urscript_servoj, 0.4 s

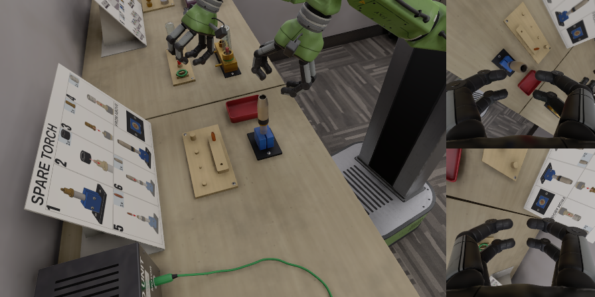R joints 7 -16 82 51 151 99 131, 633 -256 184, 57 -4 -82, 80 23 55, 20, tips 18 -18 130, 18 17 130, -18 17 130, -18 -17 130. L joints -26 -25 87 64 138 122 -74, 509 -14 201, 40 -20 -89, 45 -81 39, 42, tips 18 29 130, 18 -29 130, -18 -29 130, -18 29 130. Torso joints 744. Base. Camera 828 455 640, -22 -62 -75, -88 46 -12
servoj([0.1157, -0.2749, 1.4267, 0.8978, 2.6351, 1.7274, 2.2785]) # right
rq_move(215) # right
set_thumb([0.018, -0.018, 0.130]) # right
set_index([0.018, 0.017, 0.130]) # right
set_middle([-0.018, 0.017, 0.130]) # right
set_ring([-0.018, -0.017, 0.130]) # right
servoj([-0.4567, -0.4411, 1.5127, 1.1186, 2.4092, 2.1324, -1.2882]) # left
rq_move(171) # left
set_thumb([0.018, 0.029, 0.130]) # left
set_index([0.018, -0.029, 0.130]) # left
set_middle([-0.018, -0.029, 0.130]) # left
set_ring([-0.018, 0.029, 0.130]) # left
set_torso([0.744])
set_base([0.000, 0.000, 0.0000])

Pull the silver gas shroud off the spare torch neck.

rq_move(214) # right
set_thumb([0.018, -0.019, 0.130]) # right
set_index([0.018, 0.018, 0.130]) # right
set_middle([-0.018, 0.018, 0.130]) # right
set_ring([-0.018, -0.018, 0.130]) # right
servoj([-0.4529, -0.4887, 1.4892, 1.1294, 2.5258, 1.9072, -1.8745]) # left
set_thumb([0.018, 0.029, 0.131]) # left
set_index([0.018, -0.029, 0.131]) # left
set_middle([-0.018, -0.029, 0.131]) # left
set_ring([-0.018, 0.029, 0.131]) # left
